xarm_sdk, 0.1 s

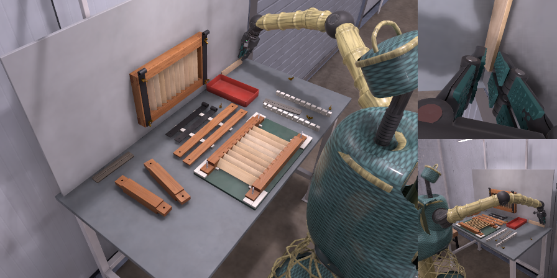R 984 -608 55, 33 -1 -94, 94 -2 33, 15. Base. Camera -73 884 1127, 48 -54 -69, -75 -66 0
arm.set_servo_cartesian([983.8, -607.6, 54.9, 160.6, 0.0, 88.6])
arm.set_gripper_position(116)
base.move(0.0, 0.0, 0.0)

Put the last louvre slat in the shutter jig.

arm.set_servo_cartesian([982.1, -599.0, 52.3, 153.8, -0.4, 89.7])
arm.set_gripper_position(121)
